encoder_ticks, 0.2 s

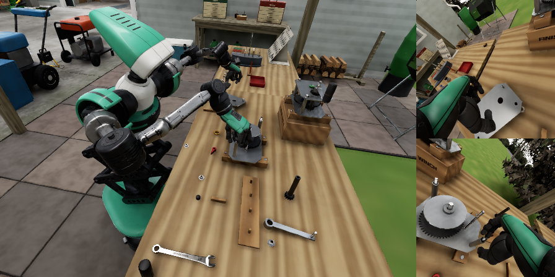R joints 122 39 -82 107 -109 88 -114, 574 -79 962, 0 0 -100, 100 0 0, 27, tips 15 26 124, 24 68 126, 6 68 125, -10 40 66, -21 39 60. L joints 160 84 -114 130 73 -116 94, 432 382 969, 0 0 -100, -49 -87 0, 25, tips 17 -19 106, 16 -75 107, 6 -44 75, -10 -40 66, -22 -39 60. Torso joints 115. Base. Camera 662 -687 1447, -24 74 -62, 93 35 5
3434,2496,1116,3263,810,3054,754,27,15,26,124,24,68,126,6,68,125,-10,40,66,-21,39,60,3866,3008,755,3524,2881,733,3113,25,17,-19,106,16,-75,107,6,-44,75,-10,-40,66,-22,-39,60,115,0,0,2048

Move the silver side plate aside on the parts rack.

3457,2482,1133,3234,833,3075,734,28,15,26,124,24,69,126,6,68,125,-10,40,66,-21,39,59,3866,3007,755,3523,2881,734,3113,25,17,-20,106,16,-75,108,6,-43,74,-10,-40,66,-21,-39,60,115,0,0,2048
